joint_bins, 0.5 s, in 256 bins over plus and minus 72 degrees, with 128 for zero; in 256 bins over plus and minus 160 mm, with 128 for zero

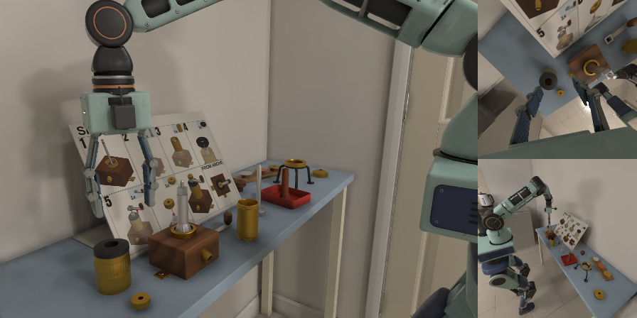R joints -1 58 51 79 -46 66 -99, 536 299 155, -1 -1 -100, -38 -93 1, 74. Torso joints 393. Base. Camera 72 635 357, 54 -81 -23, -83 -56 1

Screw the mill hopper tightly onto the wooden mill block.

125 141 134 119 116 131 85 136 128 128 128 128
